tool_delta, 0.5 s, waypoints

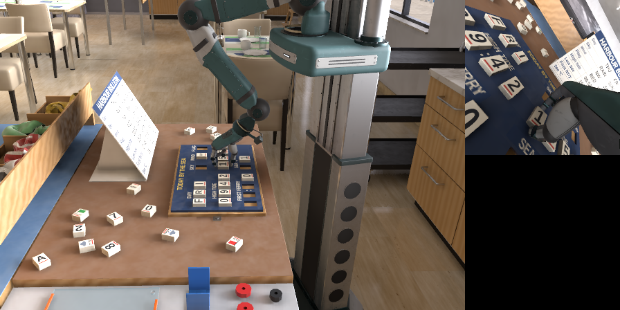R -22 706 1378, -2 98 19, -99 0 -11, 21, tips 14 21 125, 15 70 126, 7 44 66. Base. Camera 1540, 1 44 90, 100 -2 0

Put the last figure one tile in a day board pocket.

R500498502498499500485t500503500i500499500m500500500 B500500500
